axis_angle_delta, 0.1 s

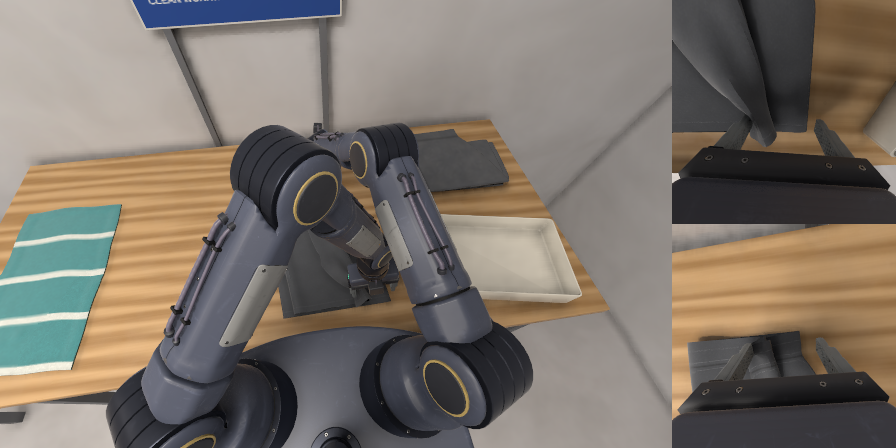R 710 -35 36, 44 5 -90, 0 -100 -6, 90. L 290 -143 34, -5 -10 -99, 0 -99 10, 90. Base. Head -8 58. Camera 42 -10 778, 52 -7 -85, -14 -99 0

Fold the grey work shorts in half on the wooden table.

right position: 0.0 -0.2 0.0
left position: 0.1 -0.1 0.0; rotation: -0.97 0.26 0.00 0.5
base: 0.0 0.0 0.0
